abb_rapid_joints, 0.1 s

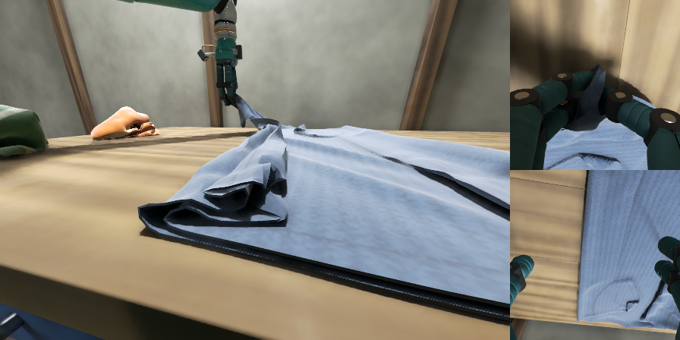R joints 137 64 -59 118 110 -103 -24, 422 -92 1010, 23 5 -97, -39 92 -5, 109, tips 0 -64 146, 12 62 147, -12 62 147. L joints 128 73 -80 69 -83 94 37, 647 342 922, 12 3 -99, 97 21 13, 0, tips 0 6 142, 12 -7 144, -12 -7 144. Torso joints 310. Base. Head 25 18. Camera 171 39 876, 86 40 -31, 42 -91 0
T_ROB_R: MoveAbsJ [137.1,64.0,-58.6,118.0,109.7,-103.2,-24.0], vmax, fine, tool0;
T_ROB_R: g_MoveTo 109.4;
T_ROB_R: Set_thumb [0.0,-64.2,145.7];
T_ROB_R: Set_index [11.5,62.1,147.0];
T_ROB_R: Set_middle [-11.5,62.5,147.2];
T_ROB_L: MoveAbsJ [127.8,73.0,-80.1,68.9,-82.8,94.3,37.1], vmax, fine, tool0;
T_ROB_L: g_MoveTo 0.0;
T_ROB_L: Set_thumb [0.0,5.7,142.1];
T_ROB_L: Set_index [11.5,-7.2,144.5];
T_ROB_L: Set_middle [-11.5,-7.0,144.3];
Set_torso [310.5];
Set_base [0.0,0.0,0.0];
Set_head [25.0,17.9];

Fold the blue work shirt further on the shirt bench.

T_ROB_R: g_MoveTo 109.6;
T_ROB_R: Set_thumb [0.0,-64.1,145.8];
T_ROB_R: Set_index [11.5,62.5,146.9];
T_ROB_R: Set_middle [-11.5,62.8,147.1];
T_ROB_L: MoveAbsJ [126.3,73.9,-80.0,67.0,-82.0,94.4,34.5], vmax, fine, tool0;
T_ROB_L: Set_thumb [0.0,-16.6,128.1];
T_ROB_L: Set_index [11.5,12.7,134.2];
T_ROB_L: Set_middle [-11.5,11.5,134.4];
Set_base [0.0,-0.1,0.0];
Set_head [24.9,17.9];
